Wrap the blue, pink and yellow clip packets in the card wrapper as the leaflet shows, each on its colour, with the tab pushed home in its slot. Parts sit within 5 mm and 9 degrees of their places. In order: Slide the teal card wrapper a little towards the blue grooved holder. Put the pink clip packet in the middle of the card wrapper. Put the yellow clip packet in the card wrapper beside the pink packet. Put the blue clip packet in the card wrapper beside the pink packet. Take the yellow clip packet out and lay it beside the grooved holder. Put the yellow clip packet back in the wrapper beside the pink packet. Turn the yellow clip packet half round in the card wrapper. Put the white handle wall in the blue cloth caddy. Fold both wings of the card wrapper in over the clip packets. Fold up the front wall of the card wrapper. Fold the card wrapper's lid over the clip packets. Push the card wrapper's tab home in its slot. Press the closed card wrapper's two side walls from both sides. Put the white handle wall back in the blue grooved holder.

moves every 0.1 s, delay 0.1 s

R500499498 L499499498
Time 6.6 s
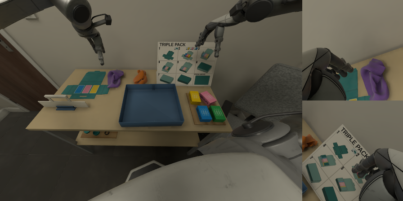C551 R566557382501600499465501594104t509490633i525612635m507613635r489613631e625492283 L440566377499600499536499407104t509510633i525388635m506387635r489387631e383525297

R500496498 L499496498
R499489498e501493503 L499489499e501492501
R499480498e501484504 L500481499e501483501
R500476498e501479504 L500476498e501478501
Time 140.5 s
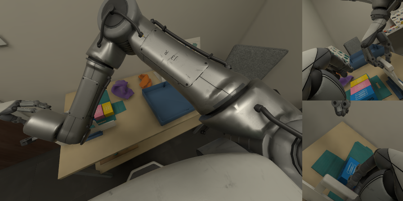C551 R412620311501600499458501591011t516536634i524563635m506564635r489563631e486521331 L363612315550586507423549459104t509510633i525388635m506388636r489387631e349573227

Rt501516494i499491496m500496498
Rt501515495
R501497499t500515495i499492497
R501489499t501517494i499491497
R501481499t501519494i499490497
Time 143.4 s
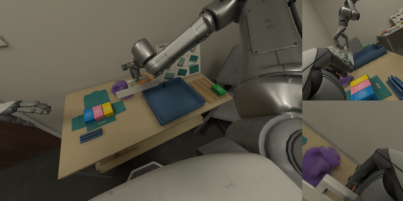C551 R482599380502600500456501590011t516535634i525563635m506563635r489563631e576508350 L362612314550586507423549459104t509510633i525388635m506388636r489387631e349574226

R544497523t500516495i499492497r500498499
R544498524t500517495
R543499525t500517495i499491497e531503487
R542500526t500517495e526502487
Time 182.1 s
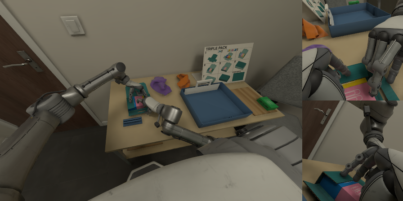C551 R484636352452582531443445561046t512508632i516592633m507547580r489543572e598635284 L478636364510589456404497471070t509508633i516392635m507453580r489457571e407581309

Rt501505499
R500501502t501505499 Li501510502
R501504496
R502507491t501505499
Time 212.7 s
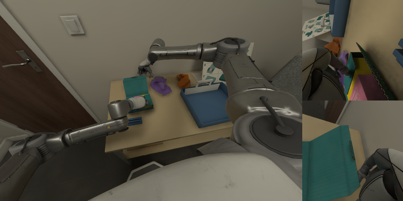C551 R491617405517598495408518536025t515522622i517580624m507547580r489543572e584548356 L478638360483568571404504473071t509509633i516391635m507453580r489457571e388609278

R511477451498495500500e526483489 L497508499509498503500i505511503
R511486449498494499500e524490489 L497508498508498504500
R511495448498493498500i500499500e520493490 L497507499508498504500
R510507451497492494500e510497495 L497506499
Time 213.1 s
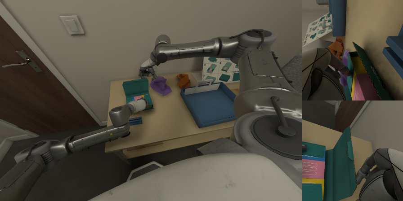C551 R496610384518598496406519528025t515522622i517579623m507547580r489543572e595542351 L478638360480558579404505473069t509508633i516392636m507453580r489457571e390616273

R508514456496492491500e500500500 L497505500501499502500
R506517467496493490500 Li505509502
R504517477497494491500 Li505508502
R501511488498496494500
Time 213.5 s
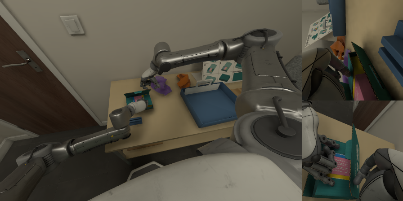C551 R500616369531595495407531518025t515522622i517579623m507547580r489543572e594543352 L478638360480556580404505473068t509507633i516393636m507453580r489457571e391616272

Li505507502
Ri499501501
R500500499
hold
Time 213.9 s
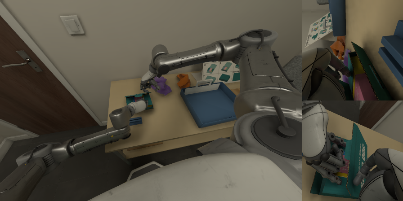C551 R500617368533594495407533516024t515522622i517578623m507547580r489543572e593543352 L478638360480556580404505473068t509507633i517393636m507453580r489457571e391616272

hold
R497506498500504495500t500497500i499504501 L500498492t501493502i501506501
R493512496500508491500t499494502i499509503 L502492481t501492501i500507500
R484516493501511496500t498491506i499514507 L506492469t501493500i499507499
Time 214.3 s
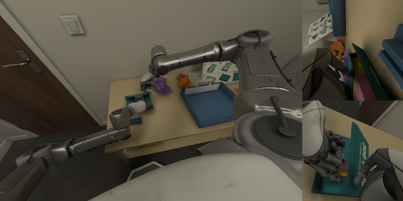C551 R499620367538592492410539521029t515519623i516582625m507547580r489543572e589544354 L478637356479557580404504472060t510502634i517399637m507453580r489457571e390616271

R479516492503513504500t497489509i500513509 L508494461500500500500i499500499
R481513494503512508500t498490508i501513508 L506496465499501499500t501497500i500502500
R485510498503510510500t498488505i502512505 L500497474497501498500t500495500i500505500
R487510500504509510500t498490502i502511502 L497499479496502497500t501484500i501517500m500500498r500500498
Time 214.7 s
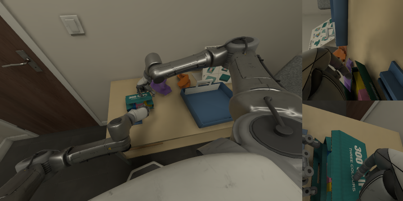C551 R491626366529595490413531538052t511506633i516600635m507547580r489543572e587551355 L480635343481558579404505473052t511497634i516403636m507453580r489457571e389620265

R486510501504509509500t499495500 L495499480495503495500t500498500i500499500m500500501r500499500
R481509504505512509500t500498500i501502500 L490499481492504492500i500495500m500500501r500500501
R477508508505514509500t500502500 L485499484489506490500r500500501
R479506509504513506500t500513502i499488502m500500498r500500498 L486499491490506490500
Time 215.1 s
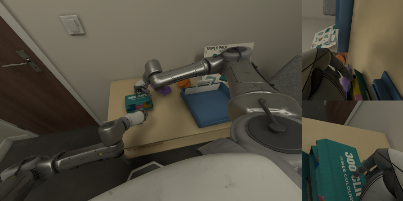C551 R482630369514599492419516556063t510498633i518606636m507547580r489543572e586561355 L477636334494570571403514479050t511494634i516404636m507453580r489456571e381616259

R484505508502510504500t501524501i499479502m500500496r500500497 L489499498492505492500
R488504507502509502500t501525500i500478501r500500497 L490500501492504493500
R490504507502509502500t500517499m500500497r500500497 L491501502492504493500
R489505509502511502500t499509499i500495499m500500497r500500497 L491502504491505491500
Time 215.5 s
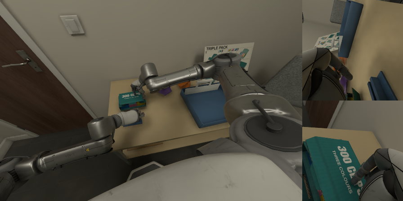C551 R477631373510599492427512567036t512514635i517584638m507547576r489544567e581566356 L474637335507577563404522483050t511494634i516404636m507453580r489456571e372608258

R487506512502512502500t499504499i500502498m500500497r500500497 L490503507489507489500
R489507512501510501500t499501500i499507499m500500497r500500497e485508502 L492503507488507489500
R492507509500507500500t499500500i499510500m500500497r500501497 L496503507489507490500
R497507505499503498500t499493500i499511499m500500506r500500506 L499506506494511494500
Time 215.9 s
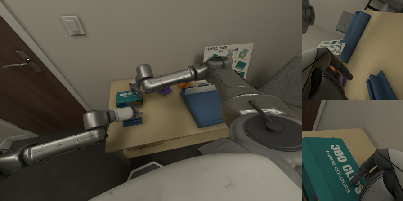C551 R473633377509599491436512575047t511506634i516590637m507547572r489544564e576569357 L472639337523583550406533488050t511494634i516404636m507453580r489456571e366595263

R499507502497501496500t499492500i500511499r500499506 L500508507499514498500
R500510500493500493500t499493500i500511499m500500506r500500506 L498505509502514500500
R502512497491500492500t499494499i501510499m500500503r500500502 L496502509502513500500
R504513492492500493500i502511499 L496501508501511500500
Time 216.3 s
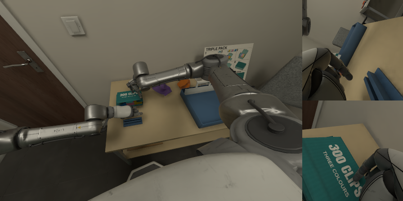C551 R472633378515598485437522575058t510498634i515597636m507547580r489543571e571566359 L472642340534582546407535506050t511494634i516404636m507453580r489456571e365575277

R506515487493500494500t500501500i502511499 L496500507501509500500
R506515485t500503500i503509499 L497500504500506501500
R506516484494499495500i505505500 L498500502
R505516485495499496500 L500500500
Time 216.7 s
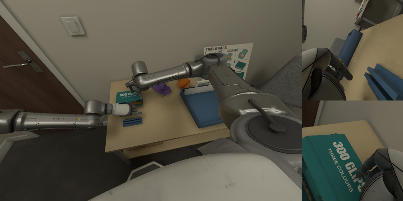C551 R474633375517597484439523575063t510500634i511610633m507547581r489543571e571566359 L470642342537582543407535515050t511494634i516404636m507453580r489456571e367562285

R503516486497499498500i508496502
R502518489499498500500i509491504
R502518490500497502500i510487505
R503519492499497502500i510484505
